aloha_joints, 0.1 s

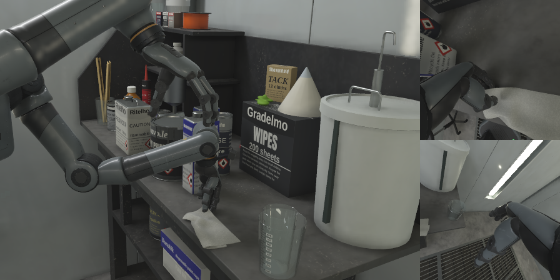R joints 95 37 -51 78 -117 96 -126, 595 38 401, 0 0 -100, 100 0 0, 96, tips 17 -13 122, 29 106 123, 6 107 125, -18 107 121. L joints 29 7 24 81 -10 -108 66, 552 399 27, -5 -51 -86, -6 -86 51, 20, tips 17 -29 123, 25 -65 124, 6 -65 124, -13 -40 66. Torso joints 826. Camera 857 -715 598, -25 92 -30, 96 27 3
[0.506, 0.117, 0.421, 1.421, -0.180, -1.884, 1.150, 0.21, 0.017, -0.029, 0.123, 0.025, -0.065, 0.124, 0.006, -0.065, 0.124, -0.013, -0.040, 0.066, 1.666, 0.647, -0.897, 1.353, -2.037, 1.673, -2.195, 1.00, 0.017, -0.013, 0.122, 0.029, 0.106, 0.123, 0.006, 0.107, 0.125, -0.018, 0.107, 0.121, 0.826]

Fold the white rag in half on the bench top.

[0.504, 0.117, 0.417, 1.425, -0.185, -1.882, 1.151, 0.20, 0.017, -0.029, 0.123, 0.025, -0.065, 0.124, 0.006, -0.065, 0.124, -0.013, -0.041, 0.067, 1.666, 0.647, -0.897, 1.353, -2.037, 1.673, -2.195, 1.00, 0.017, -0.013, 0.122, 0.029, 0.106, 0.124, 0.006, 0.107, 0.125, -0.018, 0.107, 0.121, 0.826]
